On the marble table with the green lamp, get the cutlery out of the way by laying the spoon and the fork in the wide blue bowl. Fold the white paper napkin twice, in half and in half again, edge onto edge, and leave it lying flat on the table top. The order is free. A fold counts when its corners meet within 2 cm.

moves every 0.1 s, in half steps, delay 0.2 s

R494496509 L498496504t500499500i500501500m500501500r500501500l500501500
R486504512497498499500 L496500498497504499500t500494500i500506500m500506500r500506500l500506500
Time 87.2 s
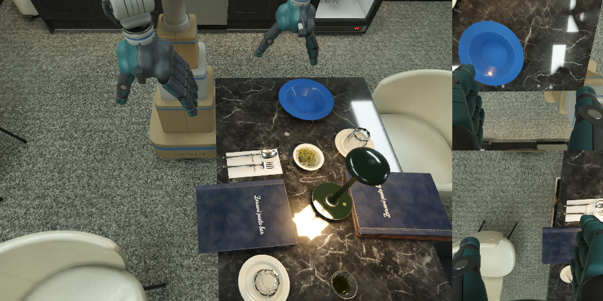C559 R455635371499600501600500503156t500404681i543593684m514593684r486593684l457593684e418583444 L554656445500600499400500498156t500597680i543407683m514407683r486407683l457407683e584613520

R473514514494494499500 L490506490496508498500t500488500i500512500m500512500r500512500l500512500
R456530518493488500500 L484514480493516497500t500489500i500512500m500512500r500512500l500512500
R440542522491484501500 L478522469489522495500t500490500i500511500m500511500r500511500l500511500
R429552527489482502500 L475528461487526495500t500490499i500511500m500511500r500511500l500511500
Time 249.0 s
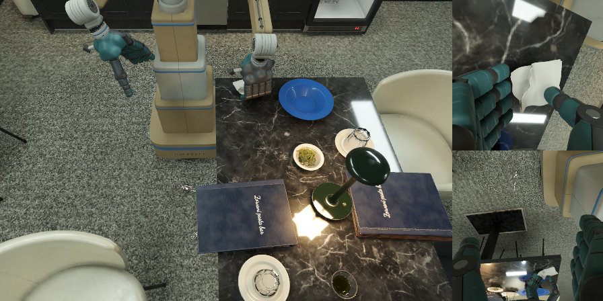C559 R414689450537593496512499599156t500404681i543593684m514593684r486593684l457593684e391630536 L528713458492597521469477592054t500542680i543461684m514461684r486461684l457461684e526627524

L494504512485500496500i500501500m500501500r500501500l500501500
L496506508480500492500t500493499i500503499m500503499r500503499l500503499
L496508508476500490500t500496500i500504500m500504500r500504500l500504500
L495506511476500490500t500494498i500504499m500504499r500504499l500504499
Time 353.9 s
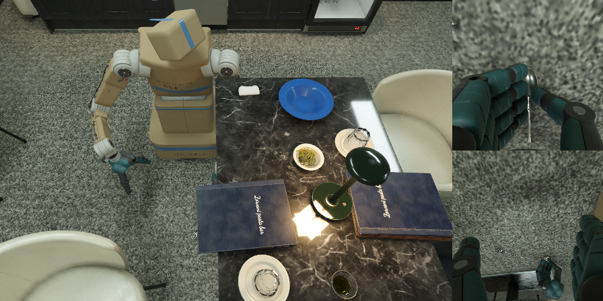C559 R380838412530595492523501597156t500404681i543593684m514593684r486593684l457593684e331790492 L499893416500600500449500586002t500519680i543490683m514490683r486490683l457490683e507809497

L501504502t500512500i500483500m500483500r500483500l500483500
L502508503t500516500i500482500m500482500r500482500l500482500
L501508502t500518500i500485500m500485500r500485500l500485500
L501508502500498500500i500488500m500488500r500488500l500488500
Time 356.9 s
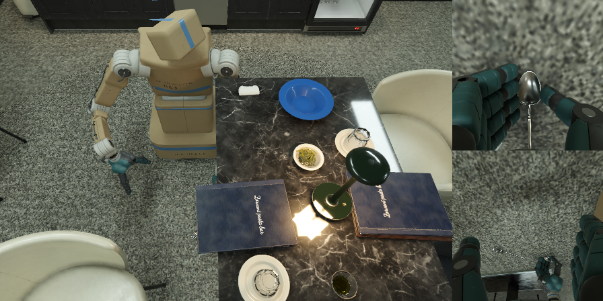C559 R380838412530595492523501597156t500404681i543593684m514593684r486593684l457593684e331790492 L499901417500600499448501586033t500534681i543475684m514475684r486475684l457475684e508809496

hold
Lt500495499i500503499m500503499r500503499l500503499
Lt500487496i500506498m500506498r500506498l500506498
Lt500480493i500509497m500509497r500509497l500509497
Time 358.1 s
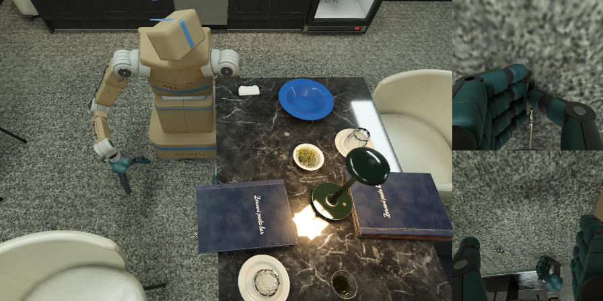C559 R380838412530595492523501597156t500404681i543593684m514593684r486593684l457593684e331790492 L499901417500600500449500586000t500513675i543488681m514488681r486488681l457488681e508809496

L500478500t500493498i500505499r500505499l500505499
L498480501
L500478500i500504499m500503499l500504499
L500478500t500493498m500504499r500504499
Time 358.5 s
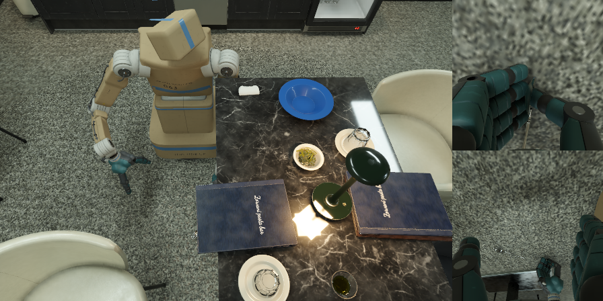C559 R380838412530595492523501597156t500404681i543593684m514593684r486593684l457593684e331790492 L499898417500600500449500586000t500512675i543490681m514490681r486490681l457490681e508809497

L500478500i500505499l500504499
L500482500r500504499l500505499
L500488500t500492497m500504499r500505499
Li500505499m500505499
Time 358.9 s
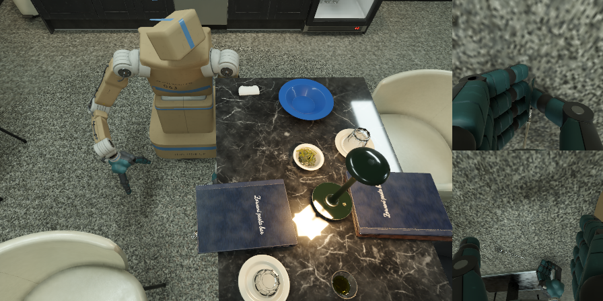C559 R380838412530595492523501597156t500404681i543593684m514593684r486593684l457593684e331790492 L499894417500600500449500586000t500511675i543491681m514491681r486491681l457491681e508809498

Lt500491497
Li500506498r500505498l500505498
L501496502t500490496l500506498
L509488503499502498500m500505498r500506498
L519480506499504498500
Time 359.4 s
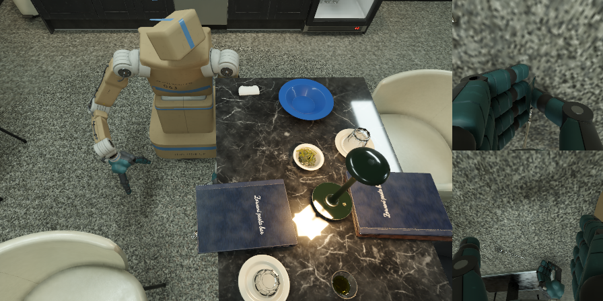C559 R380838412530595492523501597156t500404681i543593684m514593684r486593684l457593684e331790492 L499893417500600500449500586000t500512676i543491682m514491682r486491682l457491682e508809498

L531470510497506499500t500490496
L542462515496508498500
L549452522495512496500
L550448531495514496500
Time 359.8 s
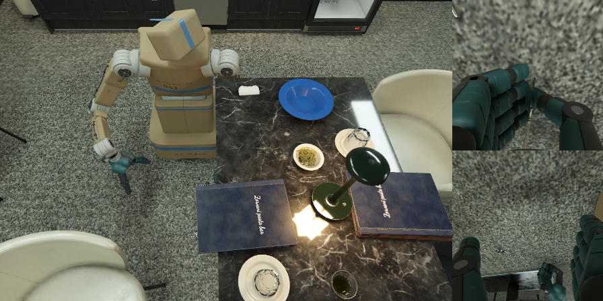C559 R380838412530595492523501597156t500404681i543593684m514593684r486593684l457593684e331790492 L503889418500600499451501587000t500512676i543492682m514492682r486492682l457492682e510809501

L553446541493514497500
L551446550491516497500
L548446559491516497500
L546446563491516497500
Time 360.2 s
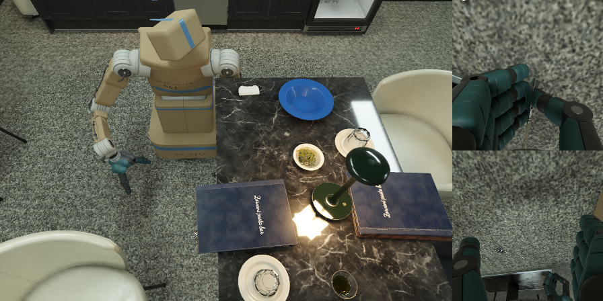C559 R380838412530595492523501597156t500404681i543593684m514593684r486593684l457593684e331790492 L514879424503600493460507591000t500511676i543492682m514492682r486492682l457492682e519808512

L544448564489516495500
L543450565489516495500
L541456569491516497500
L540460575489518498500
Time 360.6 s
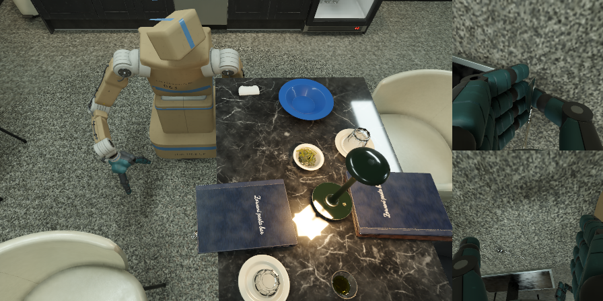C559 R380838412530595492523501597156t500404681i543593684m514593684r486593684l457593684e331790492 L524867437504599484472516595000t500511676i543492682m514492682r486492682l457492682e531801530

L534466581488516496500
L528472586486512497500
L523480589484508499500
L519484591484508499500
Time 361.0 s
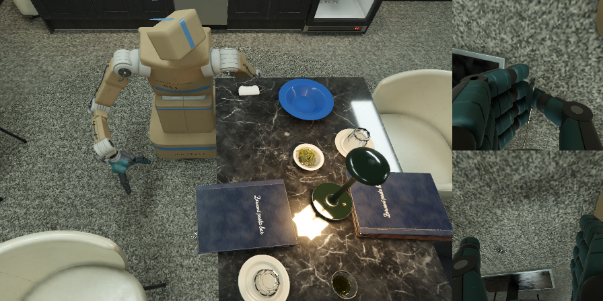C559 R380838412530595492523501597156t500404681i543593684m514593684r486593684l457593684e331790492 L532859453504597475484525596000t500511676i543492682m514492682r486492682l457492682e545785550

L516490593484508499500
L513494593483506497500t500489495i500506498
L512496594485506496500
L511496590486508497500
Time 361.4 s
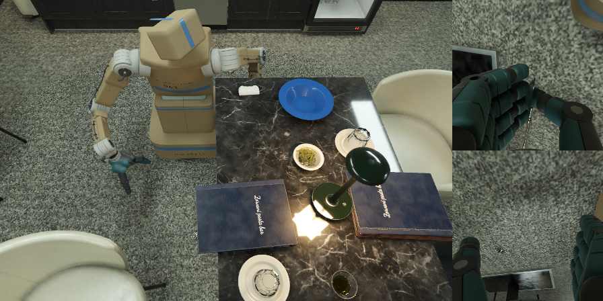C559 R380838412530595492523501597156t500404681i543593684m514593684r486593684l457593684e331790492 L537856472502593464491536593000t500511676i543492682m514492682r486492682l457492682e549762571

L510496581487506499500
L508496568489504498500
L505496550492504498500
L503498532494504499500
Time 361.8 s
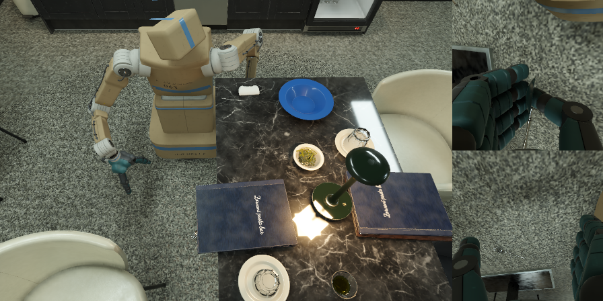C559 R380838412530595492523501597156t500404681i543593684m514593684r486593684l457593684e331790492 L539855491502589454496546589000t500511676i543492682m514492682r486492682l457492682e541743585

L501498516
L501498504
hold
hold
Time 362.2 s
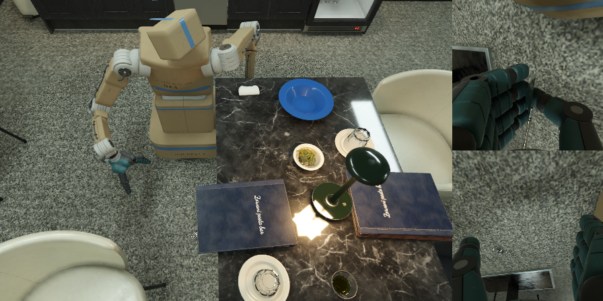C559 R380838412530595492523501597156t500404681i543593684m514593684r486593684l457593684e331790492 L540855499501587450498550587000t500511676i543492682m514492682r486492682l457492682e538737588

hold
R500492500 L500492500
R500484500e506492498 L500486500e504494502
R499474498e510484500 L500478500498500501500e501490504
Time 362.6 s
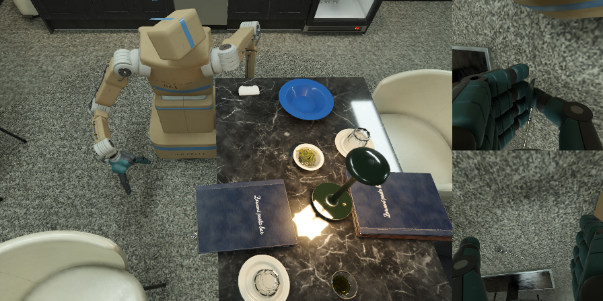C559 R380838412530595492523501597156t500404681i543593684m514593684r486593684l457593684e331790492 L540855499501587450498550587000t500511676i543492682m514492682r486492682l457492682e538737588

R499468498e513478501 L499472498e498486508
R500464500498500501500e514476503 L500466500e498482508
R500456500e514470503 L502458499e501474509
R498448501e513464501 L502450499e504468512
